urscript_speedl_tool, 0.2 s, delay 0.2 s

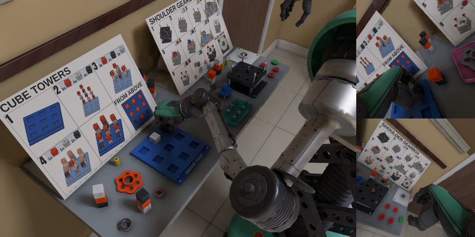R 415 485 987, -7 100 7, -74 -10 66, 40, tips 15 19 124, 21 74 125, 4 74 125, -12 75 122, -27 77 109. L -31 686 650, -18 98 3, 80 17 -58, 11, tips 15 -29 124, 15 -63 125, 7 -45 62, -10 -43 55, -22 -42 51. Camera 1519, 1 71 70, 100 -1 0

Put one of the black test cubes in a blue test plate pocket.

speedl(in_tool([0.000, 0.000, 0.000, 0.00, 0.00, 0.00]), a=5) # right
rq_move(148) # right
set_thumb([0.000, 0.000, 0.000]) # right
set_index([0.000, 0.000, 0.000]) # right
set_middle([0.000, 0.000, 0.000]) # right
set_ring([0.000, 0.000, 0.000]) # right
set_little([0.000, 0.000, 0.000]) # right
speedl(in_tool([-0.003, 0.000, 0.003, -0.02, 0.01, 0.01]), a=5) # left
rq_move(255) # left
set_thumb([0.000, 0.000, 0.000]) # left
set_index([0.000, 0.000, 0.000]) # left
set_middle([0.000, 0.000, 0.000]) # left
set_ring([0.000, 0.000, 0.000]) # left
set_little([0.000, 0.000, 0.000]) # left
